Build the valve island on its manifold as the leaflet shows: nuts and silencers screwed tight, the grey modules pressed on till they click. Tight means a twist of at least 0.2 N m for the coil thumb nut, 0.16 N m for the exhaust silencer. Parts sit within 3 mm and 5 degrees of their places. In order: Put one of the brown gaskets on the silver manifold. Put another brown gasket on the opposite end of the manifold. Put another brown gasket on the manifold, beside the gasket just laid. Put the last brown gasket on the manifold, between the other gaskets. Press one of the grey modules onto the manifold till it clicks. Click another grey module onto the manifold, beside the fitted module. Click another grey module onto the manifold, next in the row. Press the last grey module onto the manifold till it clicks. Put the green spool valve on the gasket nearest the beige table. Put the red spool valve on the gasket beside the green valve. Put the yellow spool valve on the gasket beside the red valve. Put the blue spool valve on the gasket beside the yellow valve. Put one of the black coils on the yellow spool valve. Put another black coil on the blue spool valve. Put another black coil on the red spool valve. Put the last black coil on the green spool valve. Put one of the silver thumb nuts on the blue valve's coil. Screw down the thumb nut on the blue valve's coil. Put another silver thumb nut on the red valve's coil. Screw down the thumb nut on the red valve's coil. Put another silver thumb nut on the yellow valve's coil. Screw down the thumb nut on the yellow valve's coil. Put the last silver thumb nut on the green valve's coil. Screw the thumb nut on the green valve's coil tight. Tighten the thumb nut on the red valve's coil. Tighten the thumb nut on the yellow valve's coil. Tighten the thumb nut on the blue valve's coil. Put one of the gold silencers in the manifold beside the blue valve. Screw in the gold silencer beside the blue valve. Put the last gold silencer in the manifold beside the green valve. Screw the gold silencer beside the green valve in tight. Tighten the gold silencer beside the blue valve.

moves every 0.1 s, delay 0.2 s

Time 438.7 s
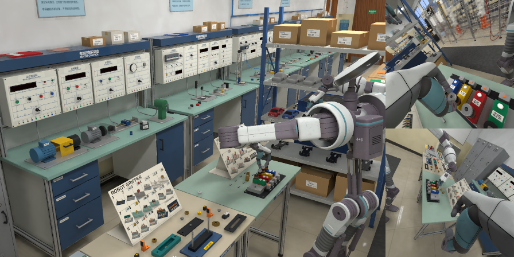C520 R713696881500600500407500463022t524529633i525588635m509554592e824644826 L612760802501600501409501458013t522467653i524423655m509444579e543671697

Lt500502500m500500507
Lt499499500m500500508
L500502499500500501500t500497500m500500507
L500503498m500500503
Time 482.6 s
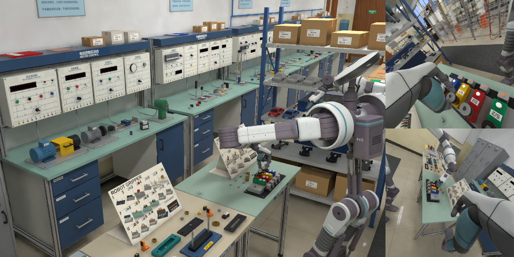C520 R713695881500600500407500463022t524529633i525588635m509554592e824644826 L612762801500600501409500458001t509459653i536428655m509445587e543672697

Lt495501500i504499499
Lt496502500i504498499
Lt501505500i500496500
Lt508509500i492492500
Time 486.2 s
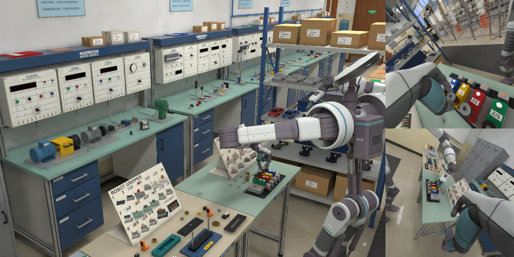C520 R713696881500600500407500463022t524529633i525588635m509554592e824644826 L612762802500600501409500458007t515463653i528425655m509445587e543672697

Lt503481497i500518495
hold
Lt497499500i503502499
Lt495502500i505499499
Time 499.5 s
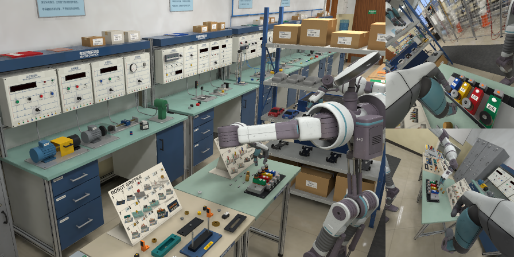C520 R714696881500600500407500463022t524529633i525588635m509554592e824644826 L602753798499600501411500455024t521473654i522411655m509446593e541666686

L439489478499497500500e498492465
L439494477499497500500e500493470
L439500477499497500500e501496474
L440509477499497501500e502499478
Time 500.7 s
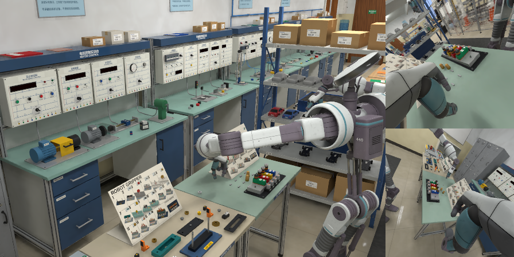C520 R713696881500600500407500463022t524529633i525588635m509554592e824644826 L534766771501600500417500444025t521474654i522411655m509446593e541667663

L459520482499495501500e501510506
L465512487500496501500e501507506
L474507490500497501500
L483507492499498501500
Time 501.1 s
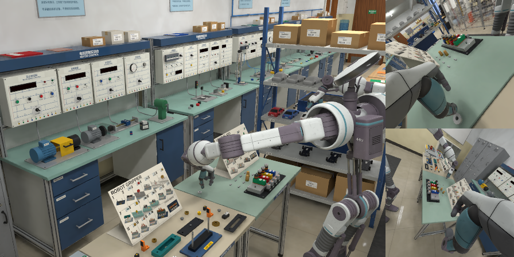C520 R713696881500600500407500463022t524529633i525588635m509554592e824644826 L514776763501600500421501438025t521474654i522411655m509446593e542672666

L491503497
L496500500
L500500500500500501500
hold
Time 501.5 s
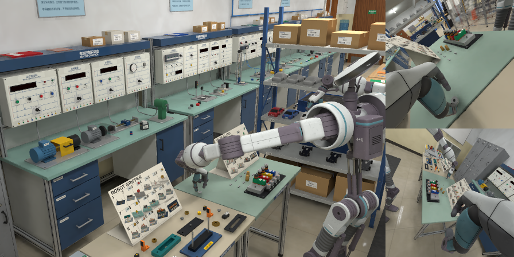C520 R713696881500600500407500463022t524529633i525588635m509554592e824644826 L506778760501600500424500436025t521474654i522411655m509446593e542674668

L500500500
hold
hold
hold
L500501500
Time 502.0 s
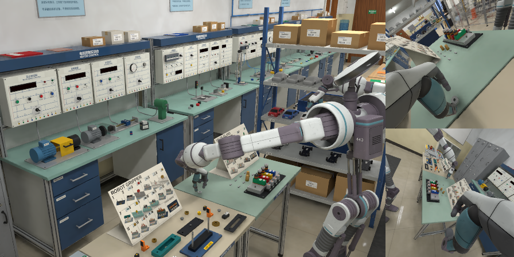C520 R713696881500600500407500463022t524529633i525588635m509554592e824644826 L506778760500600500424500436025t521474654i522411655m509446593e542674668

L499503500
L498505499
L498505499
L499505500
L500505500
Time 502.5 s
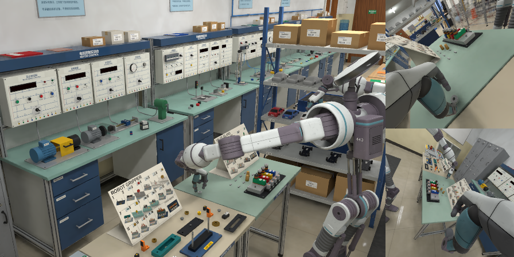C520 R713696881500600500407500463022t524529633i525588635m509554592e824644826 L505780760500600500423500436025t521474654i522411655m509446593e542675668

L500506500
L500505500
L500505500
L499505500
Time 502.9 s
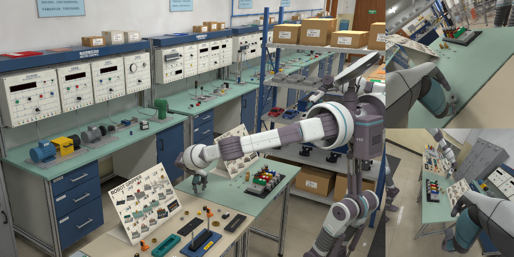C520 R713696881500600500407500463022t524529633i525588635m509554592e824644826 L505782760500600500423500436025t521474654i522411655m509446593e542676669

L500505500
L500504500
L500503500
L500503500
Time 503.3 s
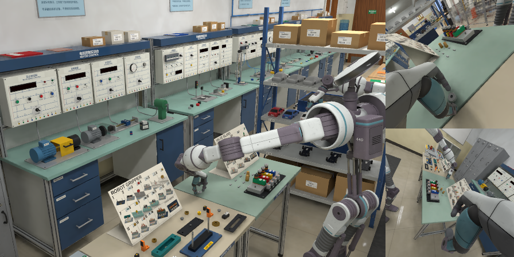C520 R713696881500600500407500463022t524529633i525588635m509554592e824644826 L505784760500600500424500436025t521474654i522411655m509446593e543677670

L501503500
hold
L500500500i500499500
hold
hold
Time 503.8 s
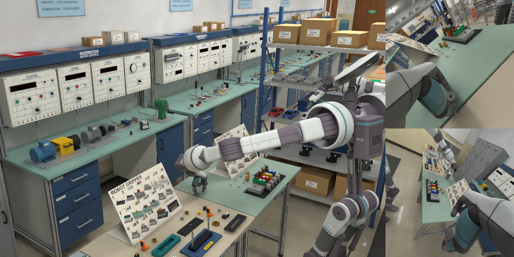C520 R713696881500600500407500463022t524529633i525588635m509554592e824644826 L505785760500600500424500435024t521474654i522412655m509446593e543678670

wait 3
L500500499
Lt500496500i500503500
Lt500493500i500506500
hold
Lt500494500i501506500
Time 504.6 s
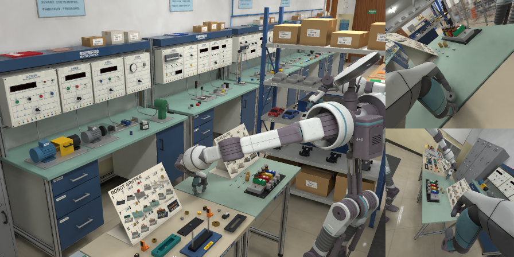C520 R713696881500600500407500463022t524529633i525588635m509554592e824644826 L505785759500600500424500436024t521473654i522411655m509446593e543678670

Lt500495500i501506500
Lt500495500i501506500
Lt500495500i501506500
Lt500496499i500504499
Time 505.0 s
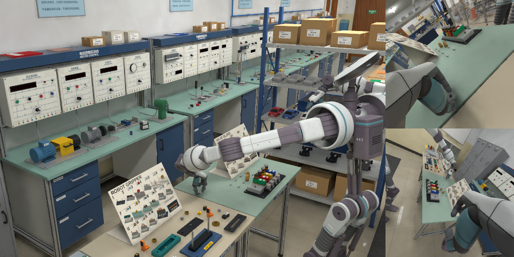C520 R713696881500600500407500463022t524529633i525588635m509554592e824644826 L505785760500600500424500436011t521464654i523420655m509446593e543678670

L500500500t501490497i501510497m500500497
Lt502484495i503516495m500501496
Lt502482494i503517494
Lt502481494i503518494m500500496
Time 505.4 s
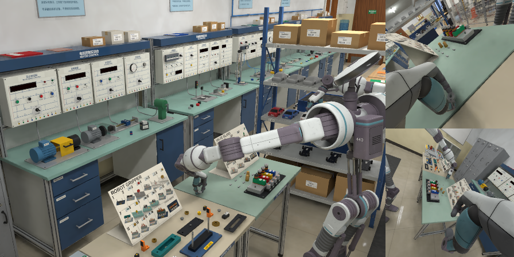C520 R713696881500600500407500463022t524529633i525588635m509554592e824644826 L505785759500600500424500436009t521463654i523422655m509446592e543678670

Lt502482495m500500496
Lm500500496
Lm500500496
L501498501
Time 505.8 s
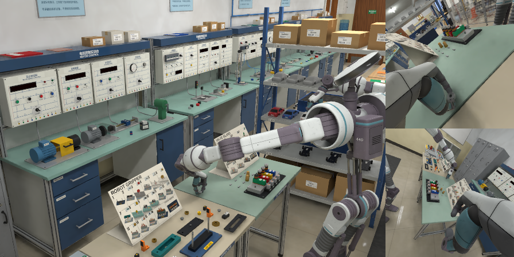C520 R713696881500600500407500463022t524529633i525588635m509554592e824644826 L505785760500600500424500436007t521462653i524422655m509446586e543678670

L506488502500501500500m500500496
L515477504500503500500
L531471507501506500500
L546470510501509499500t503482495m500499498
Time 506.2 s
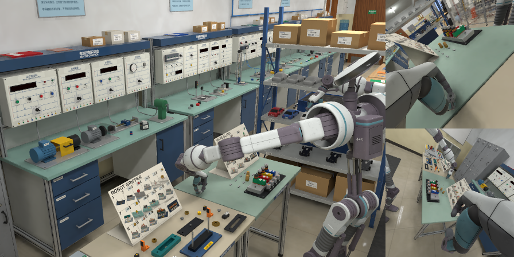C520 R713696881500600500407500463022t524529633i525588635m509554592e824644826 L506783760500600500423500436007t521462653i524423655m509446582e543677669

L557471512500510499500e498483486
L561472515500511499500e498484492
L562472516500512499500
L563473515500512498500
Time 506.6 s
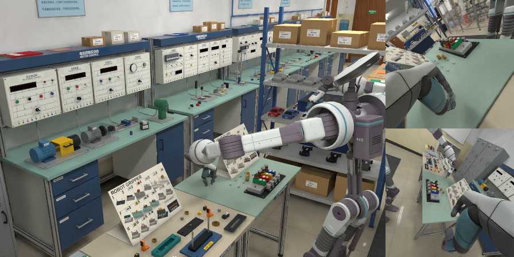C520 R713695881500600500407500463022t524529633i525588635m509554592e824644826 L523771763499600500417500445008t521462653i524423655m509445579e542670662

L563473515500512498500
L563474515500512499500e498494509
L564476515500512499500e497494514
L565481516500511499500e498498518
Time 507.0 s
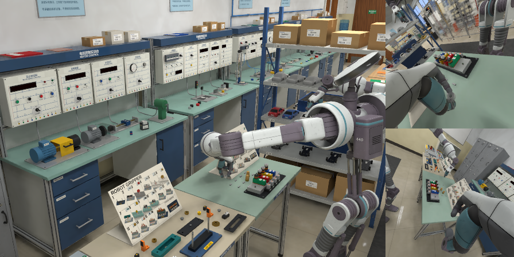C520 R713696881500600500407500463022t524529633i525588635m509554592e824644826 L549760769500600501408500460008t521462653i524423655m509445579e542666660

L564490515499510498500e498503522
L560496515500508499500e499505525
L552505511500506499500e499507524
L542507510500504499500e500508521
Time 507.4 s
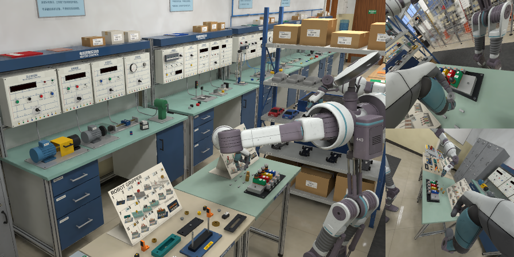C520 R713695881500600500407500463022t524529633i525588635m509554592e824644826 L579751776499600500403500476008t521462653i524423655m509445579e540665670

L531508507500503499500t504482495m500499500e501507517
L522507505
L512504502
hold
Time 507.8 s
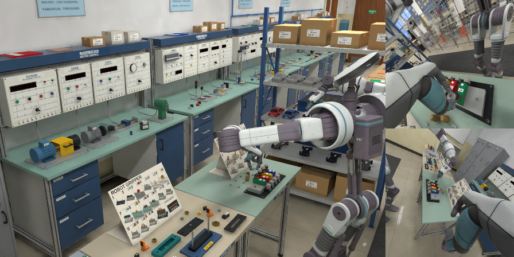C520 R713695881500600500407500463022t524529633i525588635m509554592e824644826 L595754780499600500402500482008t521462653i524423655m509445579e541668677

hold
hold
hold
hold
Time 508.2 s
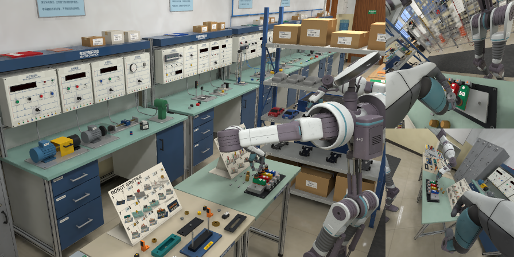C520 R713696881500600500407500463022t524529633i525588635m509554592e824644826 L597755780500600500402500482008t522462653i524423655m509444579e541668677

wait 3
L500501500501500499500
L500503501501500498500
L500504500501500498500
L500505500
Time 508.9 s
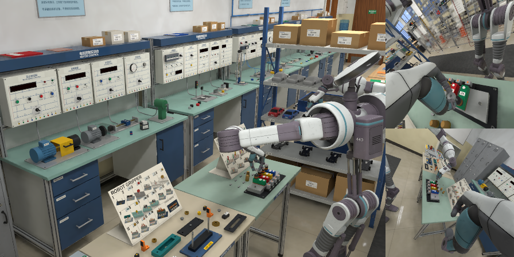C520 R713696881500600500407500463022t524529633i525588635m509554592e824644826 L597756780501600501402502482008t522462653i524423655m509444579e541669677

L500506500
L501505500
L501504500
L500503500
